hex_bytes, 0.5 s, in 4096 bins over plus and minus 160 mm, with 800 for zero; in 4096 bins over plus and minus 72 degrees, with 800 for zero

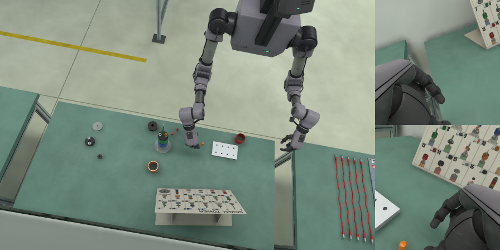R 196 1379 502, 31 95 4, 8 2 -100, 15, tips 15 26 125, 22 67 125, 5 43 74, -11 40 66, -27 37 59. L 677 1293 474, -30 95 5, 6 -4 100, 14, tips 15 -26 125, 22 -67 126, 5 -43 74, -11 -40 66, -27 -37 59. Base. Camera 1452, 9 91 41, 99 -10 0

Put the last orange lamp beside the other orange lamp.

8757D88B58058027FCD77800800800800800800800800800800800800800800800800800800800800800DA3800800800800800800800800800800800800800800800800800800
